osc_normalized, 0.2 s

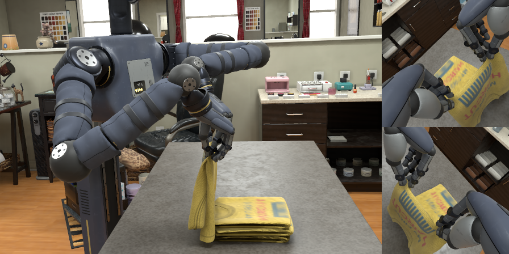R 456 -172 241, -22 4 -97, 61 78 -10, 0, tips 16 39 124, 23 50 126, 6 50 126, -13 47 121, -28 49 109. L 403 -62 240, -9 -21 -97, -99 -4 10, 0, tips 16 -40 125, 22 -55 127, 4 -53 127, -12 -47 122, -28 -49 109. Base. Camera 930 -1049 543, -50 83 -23, 86 51 -4

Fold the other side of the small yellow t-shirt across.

[0.090, 0.052, -0.016, -0.010, 0.003, 0.001, 1.00, 0.000, 0.000, 0.000, 0.000, 0.000, 0.000, 0.000, 0.000, 0.000, 0.000, 0.000, 0.000, 0.000, 0.000, 0.000, 0.093, 0.041, -0.025, -0.008, 0.015, -0.006, 1.00, 0.000, 0.000, 0.000, 0.000, 0.000, 0.000, 0.000, 0.000, 0.000, 0.000, 0.000, 0.000, 0.000, 0.000, 0.000, 0.000, 0.000, 0.000]
